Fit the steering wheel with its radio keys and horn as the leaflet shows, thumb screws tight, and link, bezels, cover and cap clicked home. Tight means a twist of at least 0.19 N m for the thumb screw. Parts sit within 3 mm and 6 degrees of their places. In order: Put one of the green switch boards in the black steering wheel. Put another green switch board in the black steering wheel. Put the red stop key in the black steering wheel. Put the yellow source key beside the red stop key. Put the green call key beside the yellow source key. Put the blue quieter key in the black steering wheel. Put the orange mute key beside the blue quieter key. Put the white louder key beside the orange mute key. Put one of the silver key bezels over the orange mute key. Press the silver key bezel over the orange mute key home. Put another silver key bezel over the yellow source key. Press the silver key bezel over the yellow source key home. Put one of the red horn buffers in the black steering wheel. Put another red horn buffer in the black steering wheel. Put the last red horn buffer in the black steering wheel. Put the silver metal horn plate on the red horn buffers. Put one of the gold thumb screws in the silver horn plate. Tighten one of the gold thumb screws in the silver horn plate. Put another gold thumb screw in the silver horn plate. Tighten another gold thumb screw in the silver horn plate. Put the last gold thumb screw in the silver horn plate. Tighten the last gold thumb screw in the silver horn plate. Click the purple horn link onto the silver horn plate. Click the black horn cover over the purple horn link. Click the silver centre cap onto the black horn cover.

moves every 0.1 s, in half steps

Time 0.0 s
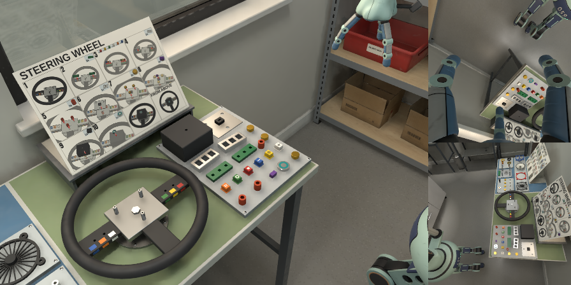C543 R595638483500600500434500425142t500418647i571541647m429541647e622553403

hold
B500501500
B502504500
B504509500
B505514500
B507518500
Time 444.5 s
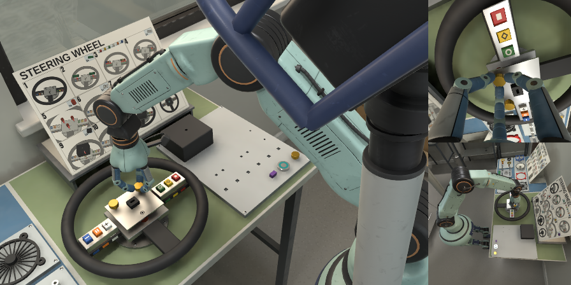C543 R441688410500600500492500400018t500482647i515509647m486508647e509579381

R501500499499590499500
R501498499499590499500
R501498499500590500500
R501500499500588500500
R502500496499592501500
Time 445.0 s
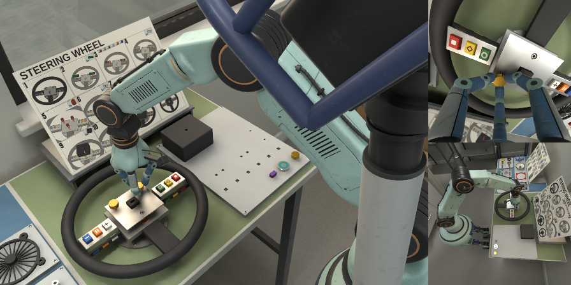C543 R442688411500600500416500446018t500482647i515509647m486508647e509579381

R500498497499590501500
R500498497499588499500
R500500497499590499500
R500500497500590500500
R500498497500590500500
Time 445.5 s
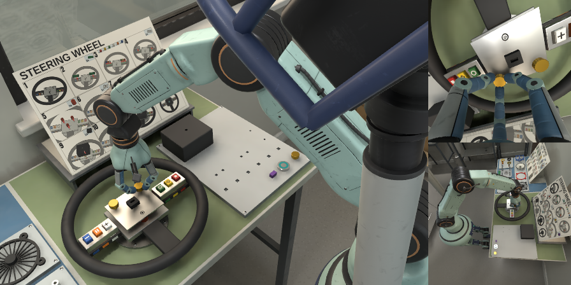C543 R442688411500600500404500526019t500483647i515510647m485509647e509579381

R500498497500590500500i490491494
R500500497499592501500
R500498497499590501500
R500498497500588500500
R497498497500590500500
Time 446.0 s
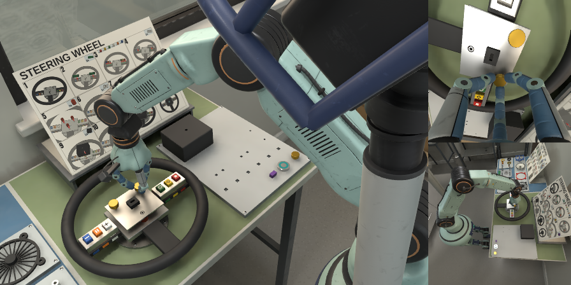C543 R442688411500600500455500589019t500483647i515510647m486509647e509579381

R497498497500590500500
R499498499499588501500
R499498499499592501500
R499498499500590500500
R499498499500590500500
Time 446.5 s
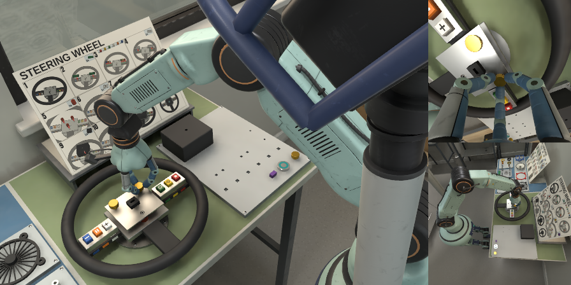C543 R442688411500600500537500593019t500483647i515510647m486509647e509579381

R499498499500588500500
R499498499500590500500
R499498499500590500500
R500498500500590500500
R500498500500588500500
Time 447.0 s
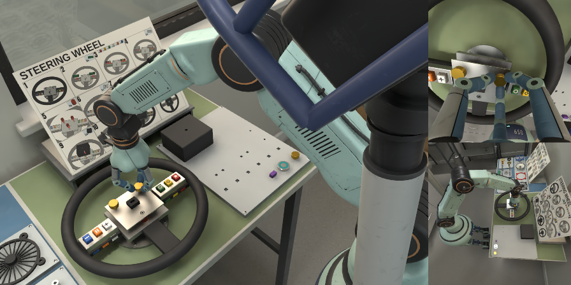C543 R442688410500600500594500535019t500483647i516509647m486509646e509579381

R500498500500578500500
R500498500500562500500t500510496i488492494m510492494
R500498500500538500500
R500498500500518500500
hold
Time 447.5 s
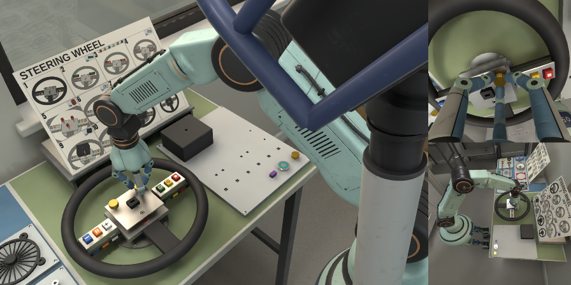C543 R442688410500600500599500488019t500483647i516509647m486509646e509579381

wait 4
R500496500
hold
hold
Rt500508496i491494495m508494496
Rt500503499i497498499m503498499
Rt500499500i501500500m499501500
Rt500497500i503501500m497502500
Rt500496500i504502500m496502500
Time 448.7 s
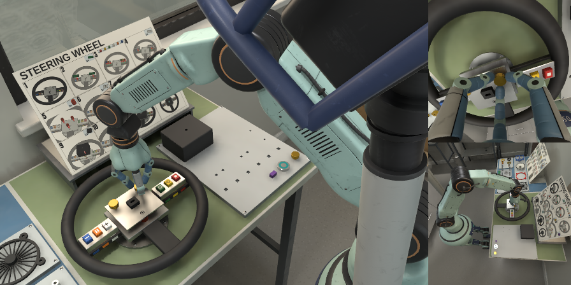C543 R442687410500600500599500488024t500480647i518510647m484510647e509579380

hold
Ri501501500m498501500
Rt500499499
Rt500500499
hold
hold
Ri499499499
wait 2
R500502500
hold
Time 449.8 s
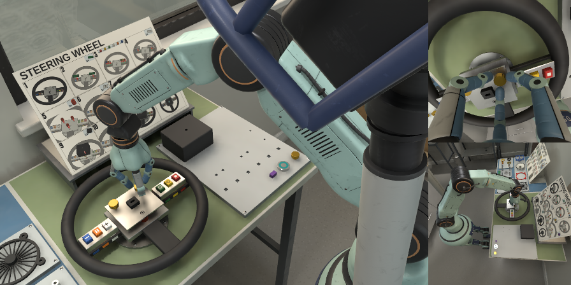C543 R442688410500600500599500487028t500478646i519511646m482511647e509579380

hold
hold
R500496500
R500492500500498500500
R500490500500486500500
R500492500500472500500
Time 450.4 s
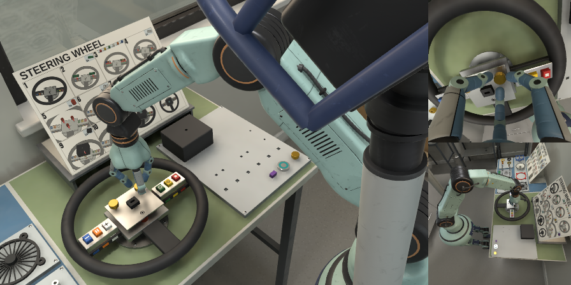C543 R442686410500600500600500495028t500478646i519511646m482511647e510578380

R500496500500454500500
R500500500500436500500
R500500500500418500500
R500500500500406500500
R497500500500400500500
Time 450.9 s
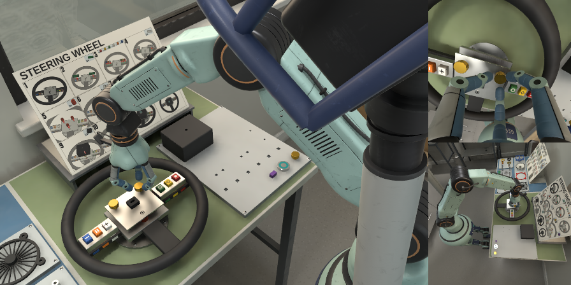C543 R442686410500600500580500561028t500478646i519511646m482511647e510578380

R499500501500398500500
R500500500500398500500
R501500499500398500500
R500502500500400500500
R500502500500400500500
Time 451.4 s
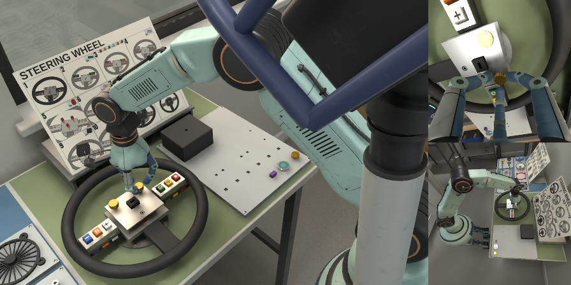C543 R442686410500600500497500600028t500478646i519511646m482511647e510578380

R500500500500400500500
R500498500500398500500
R500500500500400500500
R500500500500398500500
R500500500500398500500
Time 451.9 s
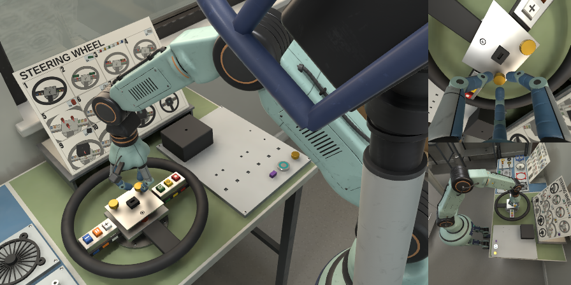C543 R442686410500600500417500555028t500478646i519511646m482511647e510578380

R500500500500398500500
R501500501500400500500
R501500501500400500500
R500500500500400500500
R500500500500398500500
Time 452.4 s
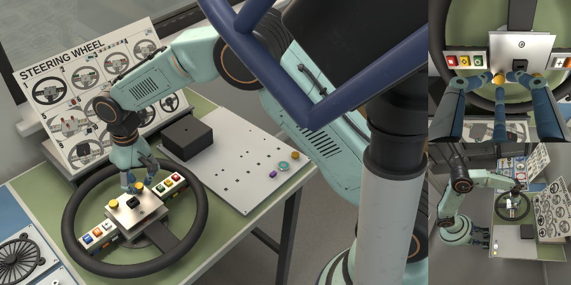C543 R442686410500600500406500465028t500478646i519511646m482511647e510578380

R500500500500398500500
R500500500501400501500
R499500499501398501500
R499500499500398500500
R500500500500398500500
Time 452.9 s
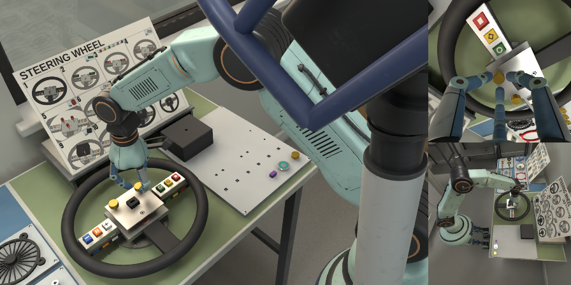C543 R442686410499600499466499406028t500478646i519511646m482511647e510578380

R500500500500400500500
R500500500501398501500
R500502500501400501500
R500500500500412500500
R500500500500426500500
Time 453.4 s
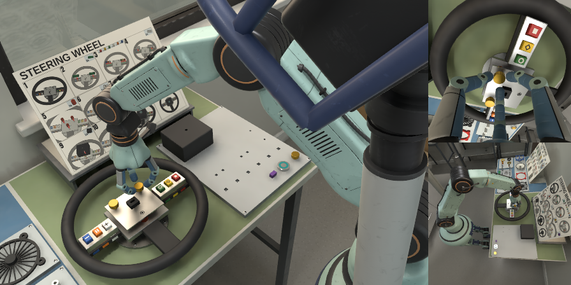C543 R442686410500600499558500418028t500478646i519511646m482511647e510578380

R500500500500444500500
R500500500500462500500
R500504500501482501500
R500508500
R500508500500500500500
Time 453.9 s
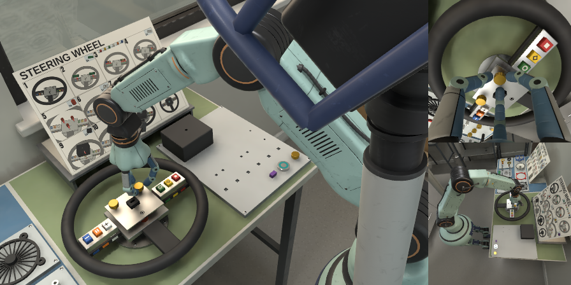C543 R442687410499600500575501434028t500478646i519511646m482511647e510578380

R500506500
R500504500
hold
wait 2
Rt500505500i496498500m504497500
hold
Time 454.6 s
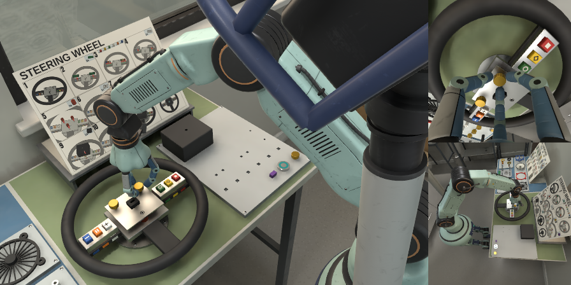C543 R442688410499600499575500434026t500479646i518511646m482511647e509579381

Rt500505500m505497500
Rt500499500i501500500m505497500
Rt500502499i499499499m502499499
Rt500505498i494496497m505497497
Rt500508497i490495496m507495495
Ri491495496
hold
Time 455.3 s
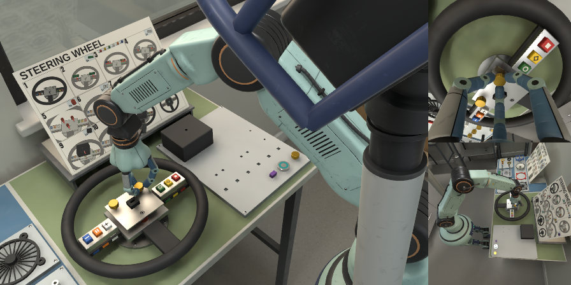C543 R442688410499600500575500434019t500482647i516510646m486508646e509579381

R500500500500510500500
R500498500500528500500
R500498500500550500500
R500500500500572500500
R500498500500584500500
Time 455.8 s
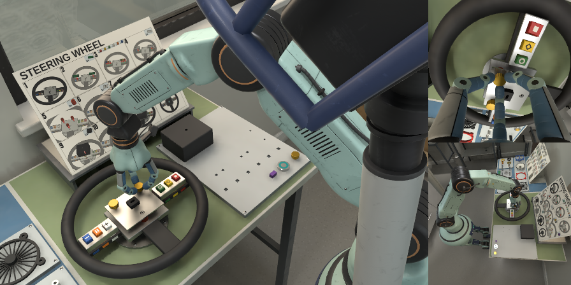C543 R441688410499600500548500412019t500482647i516509646m486508646e509579381

R500498500499590499500
R501500499499588499500t500508497i491494496m509495496
R501500499500588500500t500509496i490494495m510494495
R501498499500588500500t500510496i489494495
R501498499499590499500
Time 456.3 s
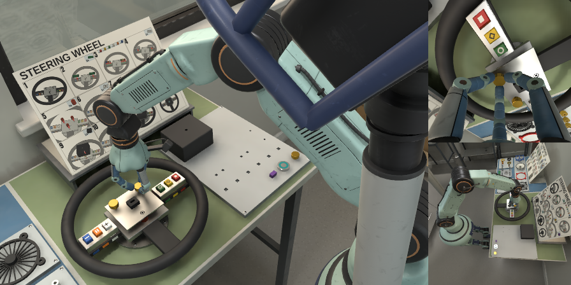C543 R441688410499600500460500408019t500482647i516509646m486508646e509579381

R501498499499590499500i490494495
R501498499500590500500
R503498497500590500500
R502498496500588500500
R500498497499588501500
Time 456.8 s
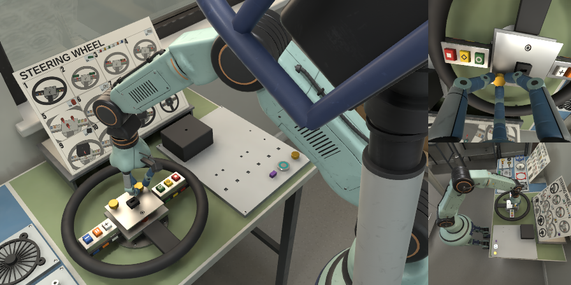C543 R441688411500600500405500469019t500482647i515509646m486508647e509579381

R500498497499590501500
R500498497499590499500
R500498497499590499500
R502498496500590500500
R502498496499588501500
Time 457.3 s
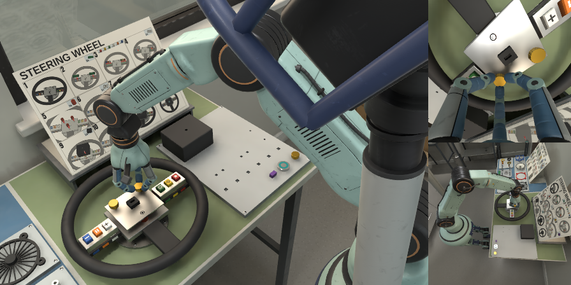C543 R442688411500600500413500550019t500483647i515510646m486509647e509579381

R499498496499590501500
R499498496500590500500
R497500497500588500500
R497500497500590500500
R497498497499588501500
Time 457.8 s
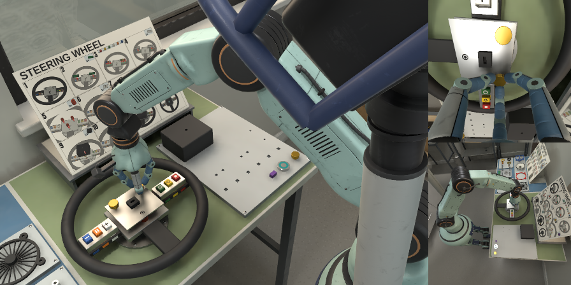C543 R442688411500600500470500596019t500483647i515510646m486509647e509579381

R497498497499590501500i491492495m512493494
R497498497500590500500
R497498497500590500500
R499498499500590500500
R499498499500590500500
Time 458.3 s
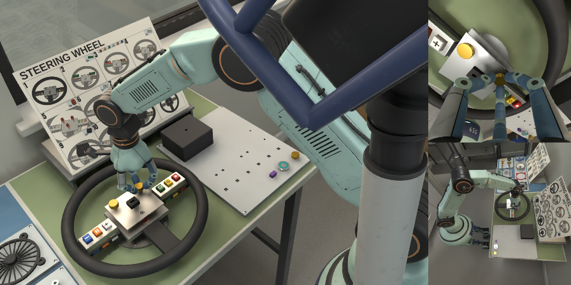C543 R442688410500600500559500581019t500483647i516509647m487509647e509579381

R499498499500590500500
R497498500500590500500
R497498500500588500500t500508496i489493494m509492494
R497498500500590500500
R500498500500580500500
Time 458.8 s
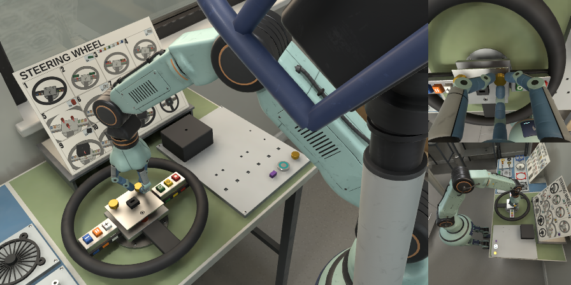C543 R442688410500600500598500520019t500483646i517509647m487509646e509579381

R500498500500564500500
R499498501500538500500
R499498501500516500500t500506497i491496496m506494496
hold
R500498500t500507497i491495496m507493496
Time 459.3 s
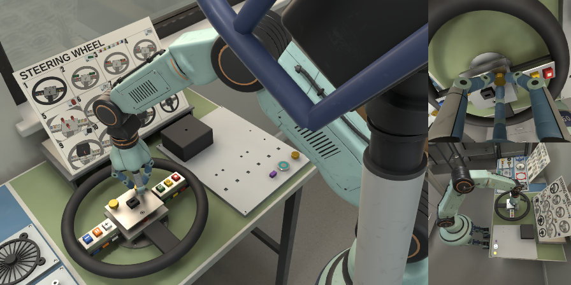C543 R442688410500600500599500488019t500482646i516510646m486509646e509579381

Rt500506497i492495496m507494496
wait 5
R500496500
hold
hold
Rt500505498i493496497m505495497
Rt500502499i498499499m502498499
Rt500499500i501501500m499501500
Rt500497500i503502500m497502500
Rt500497500
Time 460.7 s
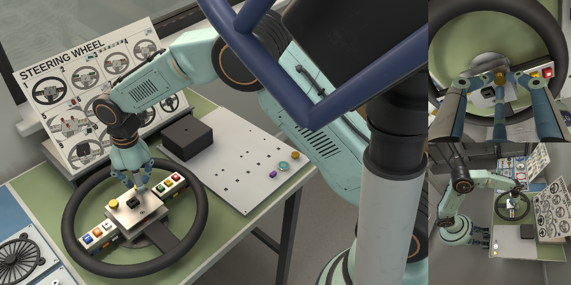C543 R442687410500600500599500488024t500480646i518511647m484510647e509579381

Rt500498500
Rm498501500
Rm498501500
Rt500499500i500499500
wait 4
R500502500
hold
hold
